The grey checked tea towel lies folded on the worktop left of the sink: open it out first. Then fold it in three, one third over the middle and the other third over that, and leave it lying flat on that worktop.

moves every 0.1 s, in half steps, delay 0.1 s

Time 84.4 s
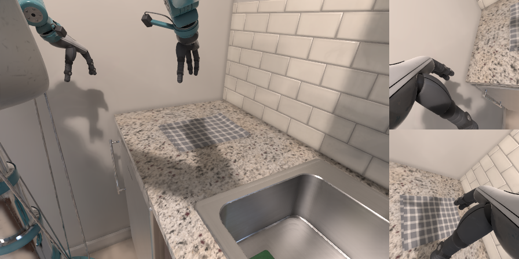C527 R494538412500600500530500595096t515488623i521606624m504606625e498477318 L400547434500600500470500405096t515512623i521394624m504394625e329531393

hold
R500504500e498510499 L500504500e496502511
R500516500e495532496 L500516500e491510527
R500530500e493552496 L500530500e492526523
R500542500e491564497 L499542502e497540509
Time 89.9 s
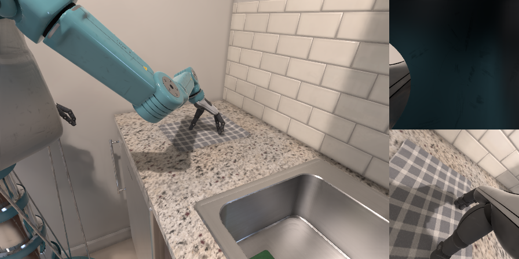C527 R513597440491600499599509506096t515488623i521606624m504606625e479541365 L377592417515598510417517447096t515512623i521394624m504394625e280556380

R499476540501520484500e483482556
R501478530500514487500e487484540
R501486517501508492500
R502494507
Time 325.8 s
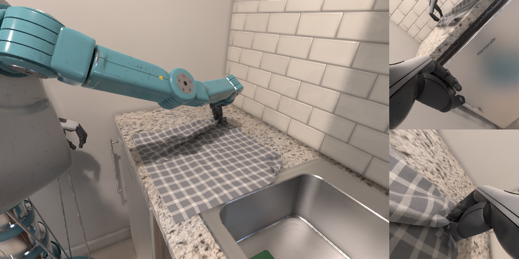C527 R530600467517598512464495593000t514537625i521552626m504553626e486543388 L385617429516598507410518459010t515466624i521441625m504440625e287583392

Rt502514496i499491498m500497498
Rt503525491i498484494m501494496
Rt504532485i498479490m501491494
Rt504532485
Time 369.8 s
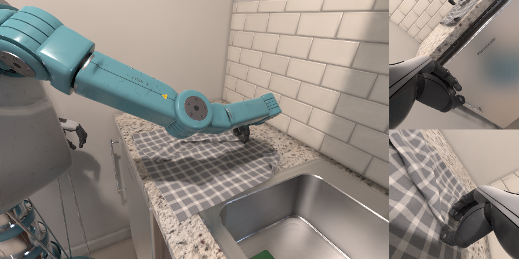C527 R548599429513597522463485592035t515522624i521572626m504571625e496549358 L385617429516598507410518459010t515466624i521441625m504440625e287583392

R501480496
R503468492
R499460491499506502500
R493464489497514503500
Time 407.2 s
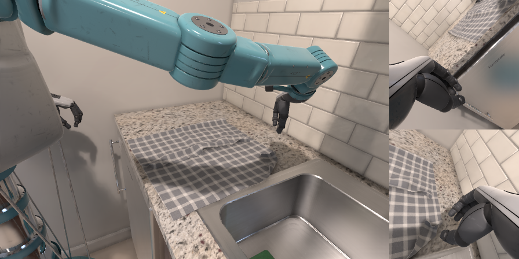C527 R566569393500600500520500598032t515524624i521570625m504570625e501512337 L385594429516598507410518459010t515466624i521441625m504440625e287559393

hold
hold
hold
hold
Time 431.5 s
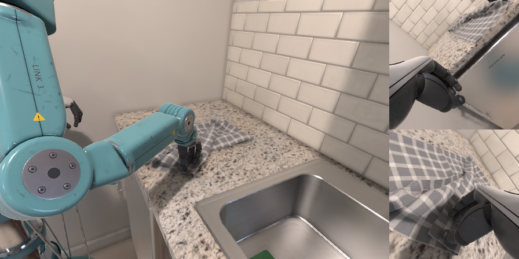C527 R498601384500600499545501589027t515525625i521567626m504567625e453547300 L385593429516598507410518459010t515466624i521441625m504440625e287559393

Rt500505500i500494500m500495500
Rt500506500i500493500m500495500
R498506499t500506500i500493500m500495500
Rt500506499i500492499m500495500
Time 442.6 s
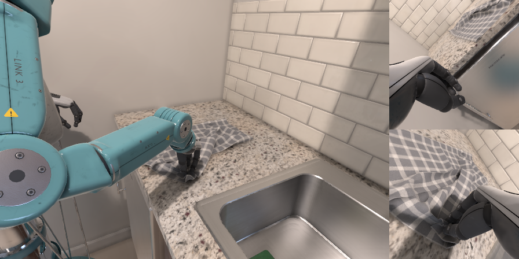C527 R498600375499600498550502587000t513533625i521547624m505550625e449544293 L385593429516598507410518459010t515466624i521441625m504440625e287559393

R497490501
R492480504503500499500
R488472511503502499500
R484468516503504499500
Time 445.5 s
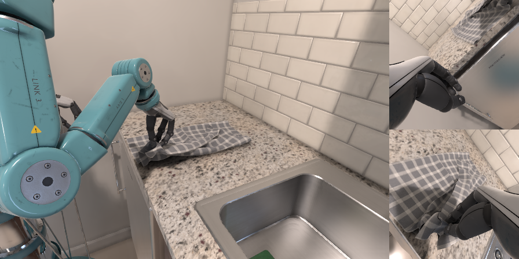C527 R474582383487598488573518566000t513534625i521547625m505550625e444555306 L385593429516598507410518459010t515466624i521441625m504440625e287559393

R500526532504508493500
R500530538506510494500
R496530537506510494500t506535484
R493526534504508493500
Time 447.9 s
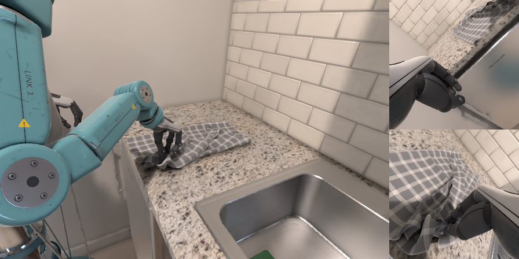C527 R482591382497600498577504564000t513534625i521547624m505550625e445549298 L385593429516598507410518459010t515466624i521441625m504440625e287559393

R526512454501496498500
R522516459501496496500
R519518462503496497500
R517518463
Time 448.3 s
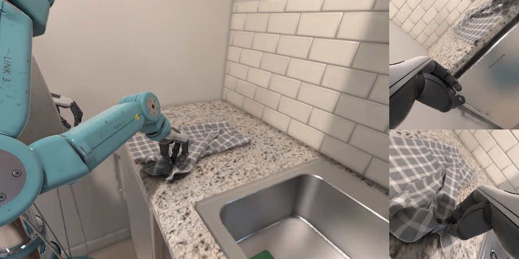C527 R487594372499600499574502567000t513534625i521547625m505550625e444541289 L385593429516598507410518459010t515466624i521441625m504440625e287559393

R515518467501498498500
R513516473501498498500
R508510484501498498500
hold
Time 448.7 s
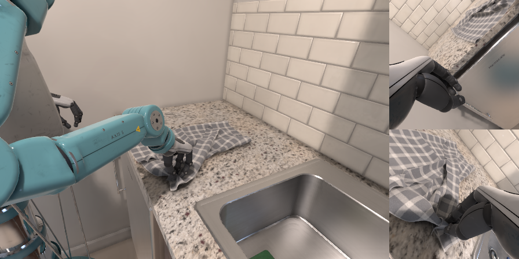C527 R490597366499600500573501568000t513534625i521547625m505550625e443536284 L385593429516598507410518459010t515466624i521441625m504440625e287559393

hold
hold
R503502491502502501500
R504504480502504501500
R504508474500506500500
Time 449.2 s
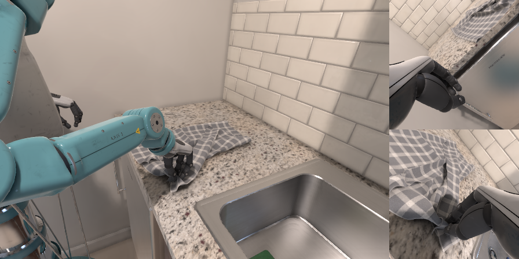C527 R491598365500600500573500568000t513534625i521547625m505550625e442535284 L385594429516598507410518459010t515466624i521441625m504440625e287559393

R505508472500506500500
R507508473500506500500
R506508477500506500500
R503506486
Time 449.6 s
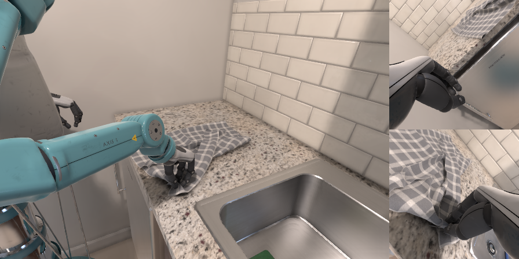C527 R492599360500600501576500565000t513534625i521547625m505550625e440533281 L385593429516598507410518459010t515466624i521441625m504440625e287559393

R500502494
hold
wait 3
Rt505530488i498486493m500494496
Rt503510496i500504500m499507500
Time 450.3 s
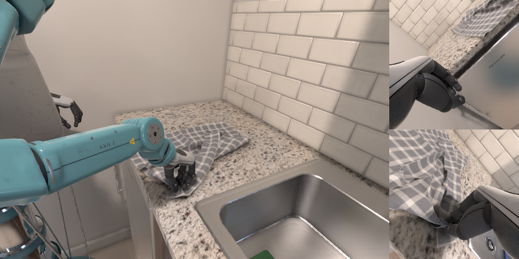C527 R492600358500600501577500564000t513534625i521547625m505550625e438532281 L385593429516598507410518459010t515466624i521441625m504440625e287559393

Rt502489499i500522501m500517500
Rt502482500i500524501m500521501
Rt502480500i499521500m500517500
Rt501490500i500512499m500511500
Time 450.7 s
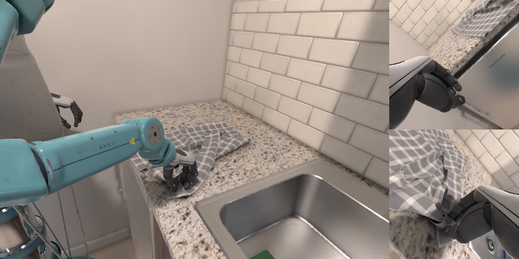C527 R492600358500600501577500564022t515528624i521564626m504565625e438532281 L385593429516598507410518459010t515466624i521441625m504440625e287559393

Ri500505500
hold
Rt500501500
hold
hold
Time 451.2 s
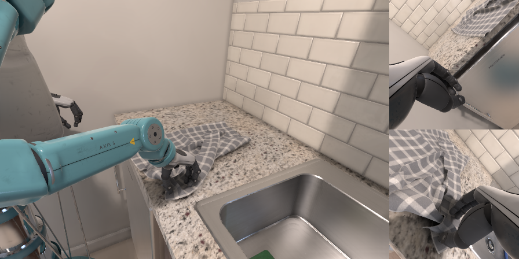C527 R492600358500600501577500564043t516518624i521575626m504576625e438532281 L385593429516598507410518459010t515466624i521441625m504440625e287559393

R497502497
R495504496
R495504496
R495502496
R496502494
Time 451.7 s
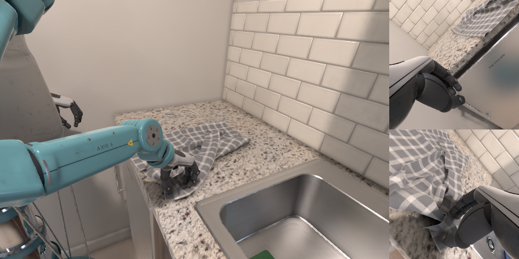C527 R491600357500600501577500564042t516519624i521575626m504576625e437532281 L385593429516598507410518459010t515466624i521441625m504440625e287559393

R495504496
R495504496
R495504496
R495504496
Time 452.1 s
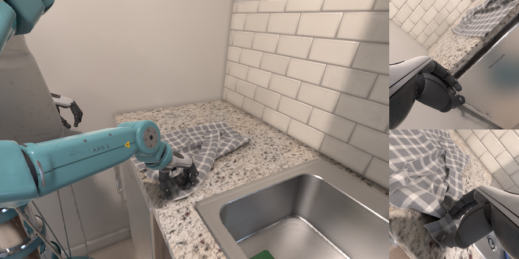C527 R490601356500600501577500564042t515519624i521576626m504576625e436532280 L385593429516598507410518459010t515466624i521441625m504440625e287559393

R494502494t499499500
R494502494i500499499
R496502494t499498500
R495502496
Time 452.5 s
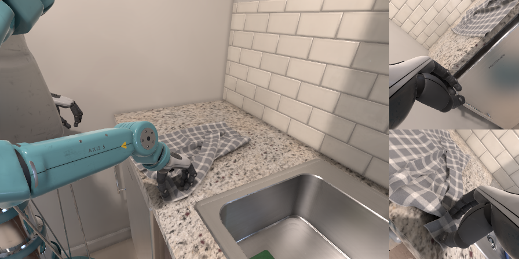C527 R489601355500600501577500564042t515519624i521576626m504576625e435531280 L385594429516598507410518459010t515466624i521441625m504440625e287559393

R495502496
hold
Rt500498501m500499500
hold
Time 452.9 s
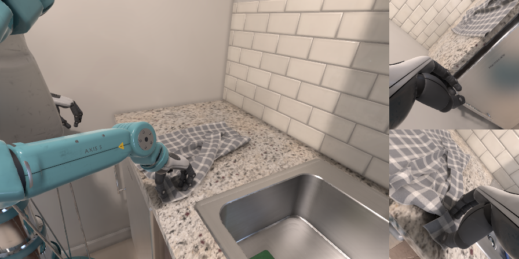C527 R489601355500600501577500564042t515518625i521575625m504576625e434531279 L385593429516598507410518459010t515466624i521441625m504440625e287559393

hold
Rt501498500
hold
R500496500
R500482500
R501472504499494497500
R501472511498480499500t500501500e524482491
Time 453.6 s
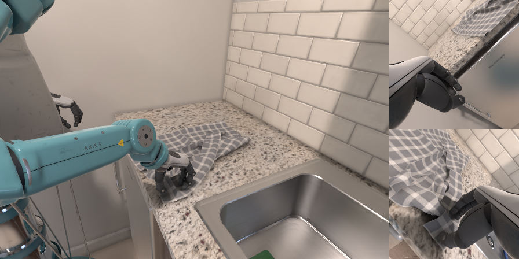C527 R489598355500600500577500564043t515517625i521575625m504575625e434530279 L385593429516598507410518459010t515466624i521441625m504440625e287559393

R501478517500468500500e538478494
R501482522500462500500e545474492
R500484519500462500500e550472496
R500484519500462500500e551472498
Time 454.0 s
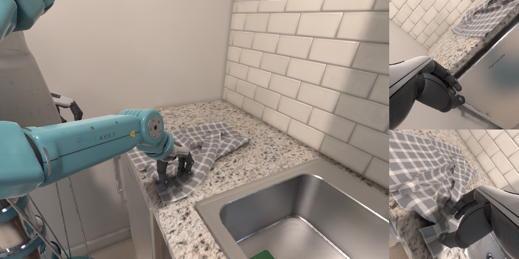C527 R489594358500600499560500580043t515518625i521575625m504575625e441526277 L385593429516598507410518459010t515466624i521441625m504440625e287559393

R500486519500462500500e551472500
R499490516500462500500e550472502
R499492515500464500500e547474505
R499496510500464500500e542478508
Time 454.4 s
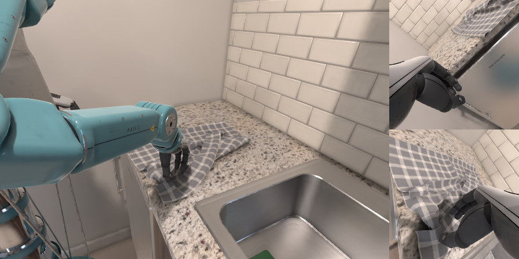C527 R488591362501600499536500593042t515518625i521575625m504575625e452520277 L385594429516598507410518459010t515466624i521441625m504440625e287559393

R497500508500462500500e535486510
R495500509502462501500e532490511
R495500509501462503500e533492513
R497500509499462502500e527500513
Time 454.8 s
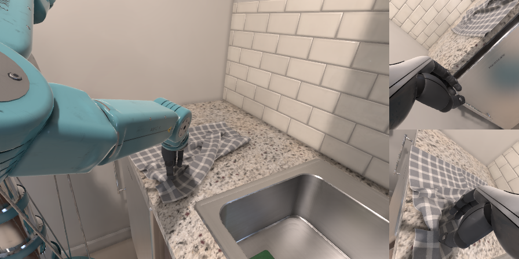C527 R487591364500600500509500600042t515518625i521575625m504575625e460516279 L385594429516598507410518459010t515466624i521441625m504440625e287559393

R497500509500462500500e520510515
R495500509500462500500e516516516
R496500507500466500500e511520516
R498500506500472500500e508518513
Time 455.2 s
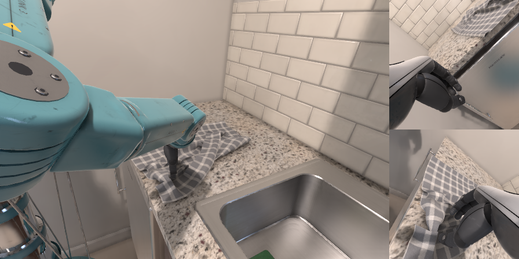C527 R487591366500600500481500598042t515518625i521575625m504575625e464518282 L385593429516598507410518459010t515466624i521441625m504440625e287559393

R499500504500482500500
R499500502500492500500
hold
hold
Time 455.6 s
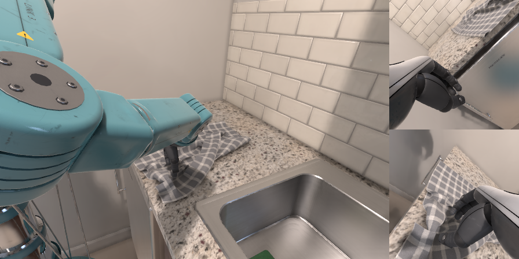C527 R486591366500600500470500596042t515518625i521575625m504575625e466520284 L385594429516598507410518459010t515466624i521441625m504440625e287559393

R497498508500504500500t500496500i500505501m500505500e493512502
R497498516500510500500t500490500i500511501m500511500e488522504
R495498528498518499500t500489500i500512500m500511500e482536509
R494496538498526499500e478546516
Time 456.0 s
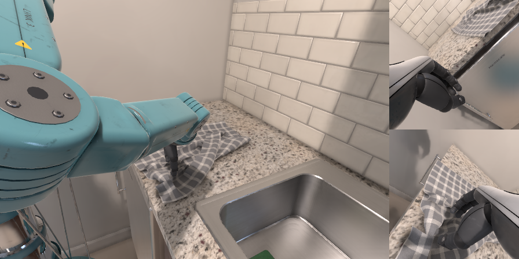C527 R486591369500600500475500597056t515512625i521582626m504582625e465522285 L385593429516598507410518459010t515466624i521441625m504440625e287559393

R492496548500532500500i500503500m500503500e478548520
R491494552500536500500
R492494556500536500500
R492494556500538500500
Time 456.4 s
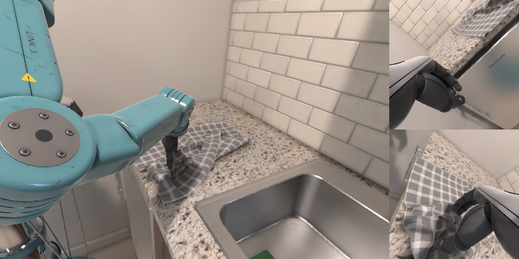C527 R484590379500600499499501600066t515506625i521587626m504587625e461532289 L385593429516598507410518459010t515466624i521441625m504440625e287559393

R492494554500538500500
R493496552503536499500
R494498551503536499500
R495502547500538500500
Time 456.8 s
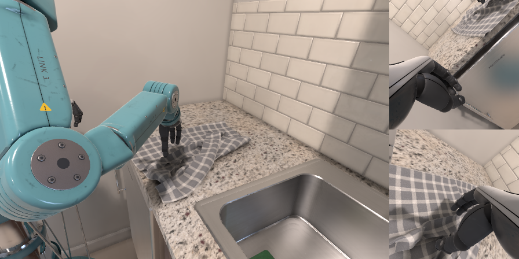C527 R483589390500600500525500597066t515506625i521587626m504587625e457543297 L385593429516598507410518459010t515466624i521441625m504440625e287559393

R496506543500538500500
R499510542500536500500
R500512538500536500500
R500512538501536498500
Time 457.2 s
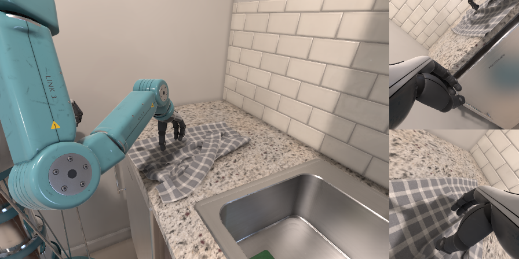C527 R482590399500600499551501586066t515506625i521587626m504587625e450554309 L385593429516598507410518459010t515466624i521441625m504440625e287559393

R498512537501536498500
R497510539500536500500
R499510535498534499500e483520556
R500508532498528499500e501512540
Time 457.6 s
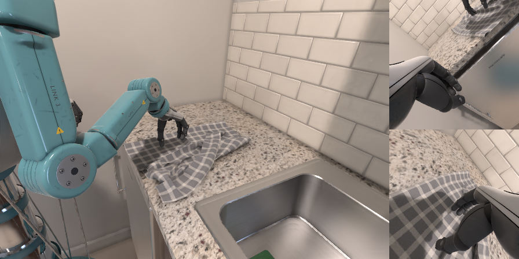C527 R482593408500600500572500569066t515506625i521587626m504587625e442561322 L385593429516598507410518459010t515466624i521441625m504440625e287559393

R501506523501522498500e508506526
R499504516501514498500e507502517
R500502506500506500500e504500508
R499502502e502500501
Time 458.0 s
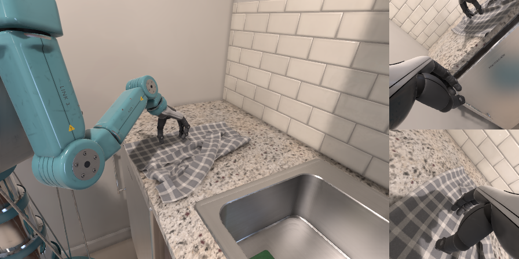C527 R482594412500600499581500559066t515506625i521587626m504587625e442563329 L385593429516598507410518459010t515466624i521441625m504440625e287559393

hold
R500500500500500500500
R501500498
R506510489
R511520479
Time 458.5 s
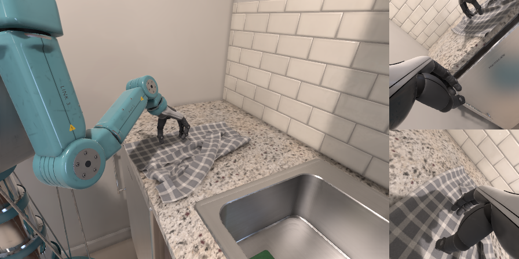C527 R482594412500600499581500558066t515506625i521587626m504587625e443563329 L385593429516598507410518459010t515466624i521441625m504440625e287559393

R515526469
R518524466502500501500
R518516464
R516506465
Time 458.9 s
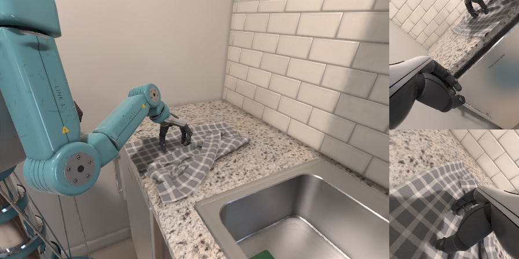C527 R485599406500600500581500558066t515506625i521587626m504587625e442562323 L385593429516598507410518459010t515466624i521441625m504440625e287559393

R515502467
R517502468
R518500466
R518500466
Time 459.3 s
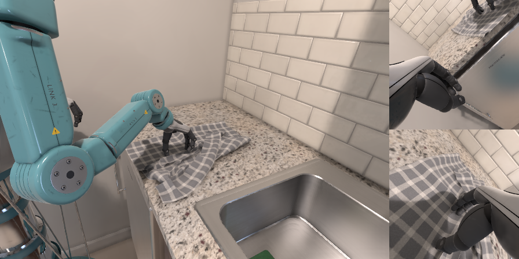C527 R488600399500600500581500558066t515506625i521587626m504587625e443559317 L385593429516598507410518459010t515466624i521441625m504440625e287559393

R516500465
R515498467
R514490471
R511478480
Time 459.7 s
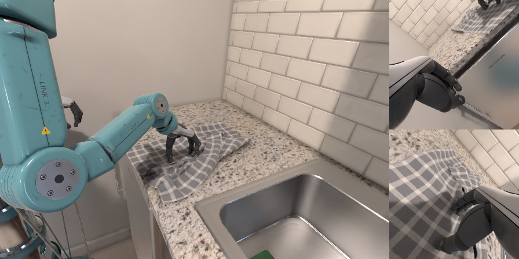C527 R491600393500600500581500558066t515506625i521587626m504587625e444557310 L385593429516598507410518459010t515466624i521441625m504440625e287559393

R506462502
R499454521
R497458528
R496468524
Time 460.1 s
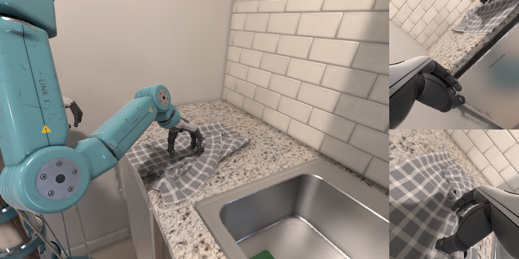C527 R493592392500600500581500558066t515506625i521587626m504587625e446556310 L385593429516598507410518459010t515466624i521441625m504440625e287559393

R497480514
hold
hold
hold
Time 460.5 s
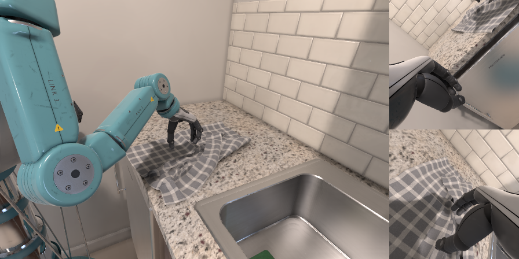C527 R493588395500600500581500558066t515506625i521587626m504587625e449557314 L385593429516598507410518459010t515466624i521441625m504440625e287559393

R499502496500496500500t500505500i500496500m500494500
R497502489500490500500t500511500i500490500m500489500
R495500477500480500500t500512500i500489500m500488500e512474458
R493500470500472500500t500511500i500489500m500488500e515464444
R491502463500468500500t500510500i500488500m500488500e515456437
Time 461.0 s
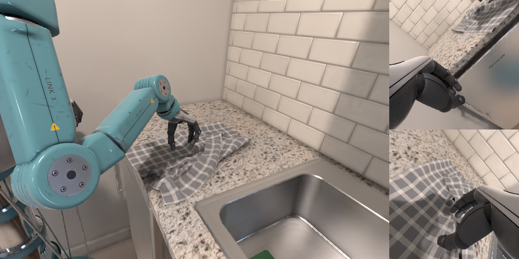C527 R492588392500600500577500564048t516515625i521579626m504577625e450554309 L385593429516598507410518459010t515466624i521441625m504440625e287559393

R492502461500464500500t500510500i500488500m500495500
R490502461500462500500t500508500i500493500m500495500
R490500461500462500500t500504500i500496500m500497500
R491502459500462500500t500501499i500497499m500498499
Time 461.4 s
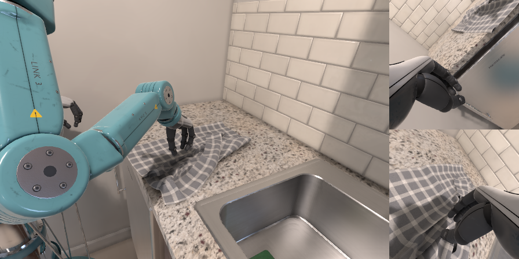C527 R490588385500600500558500582026t516526625i521566626m504568625e453544296 L385594429516598507410518459010t515466624i521441625m504440625e287559393

R491502459500462500500t500506498i500495498m500497499
R490502461500464500500t499501500i500500499m500499500e515442461
R491502463500464500500i500502501e508454471
R491504465499462502500i500503501e505464479
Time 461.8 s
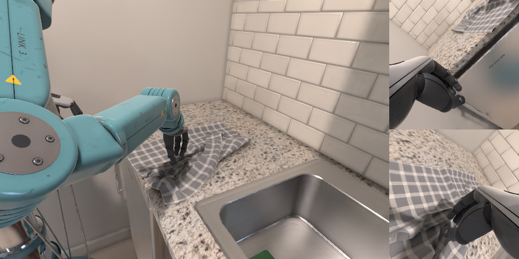C527 R488589376501600500533500594017t516531624i521562624m504564625e457530286 L385594429516598507410518459010t515466624i521441625m504440625e287559393

R490504467499462502500e506468483
R492506468500462500500e504474487
R493506470500462500500e503482491
R491506472500462500500e499492496
